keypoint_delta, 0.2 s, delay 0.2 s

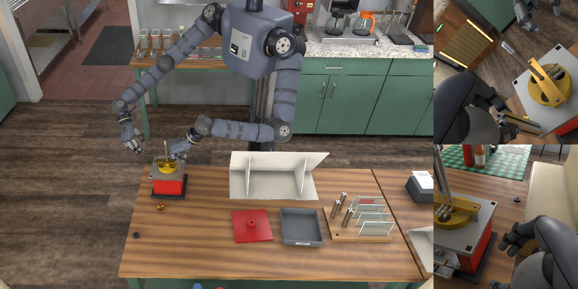R -344 1048 1198, 52 85 -7, -9 -2 -100, 41, tips 15 19 124, 24 75 125, 6 75 125, -10 40 66, -21 39 60. L -150 978 1033, -3 100 -7, 100 3 -7, 1, tips 16 -36 124, 16 -58 125, 7 -45 63, -10 -43 56, -22 -42 51. Base. Camera 2000, 1 65 76, 100 -1 0

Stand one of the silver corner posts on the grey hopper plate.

R500500500501500504500500495t500500500i500501500m500501500r500500500l500500500 L501507500496500499505500499t500492498i501507498m500500500r499500500l500500500 B500500500
